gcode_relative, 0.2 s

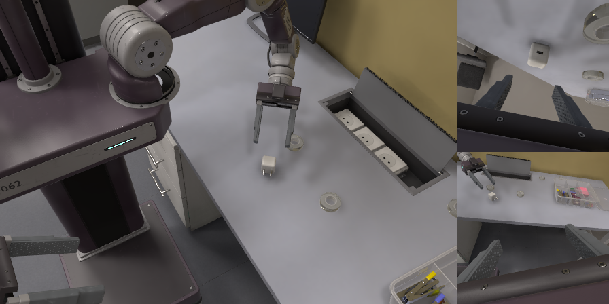R 392 -44 1054, 9 83 -55, 94 11 32, 110. L 170 456 838, 68 -56 -47, 64 77 0, 70. Camera 708 22 1620, -55 31 -77, 49 87 0

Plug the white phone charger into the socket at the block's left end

T2 G91 G1 X8.0 Y-6.4 Z-9.7
